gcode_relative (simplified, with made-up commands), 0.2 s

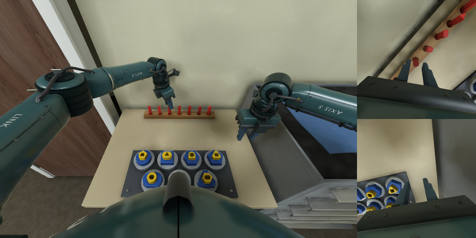R 403 -247 118, 0 0 -100, 0 -100 0, 34. L 628 47 86, 11 -17 -98, -87 -50 -1, 30. Base. Head 0 46. Camera 110 0 514, 70 0 -72, 0 -100 0

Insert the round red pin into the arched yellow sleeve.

T1 G91 G1 X19.3 Y8.0 Z0.6 A0.0 B-1.0 C-3.3 S30.5
T2 G91 G1 X0.8 Y0.2 Z-10.1 A-0.5 B0.5 C0.0 S30.0
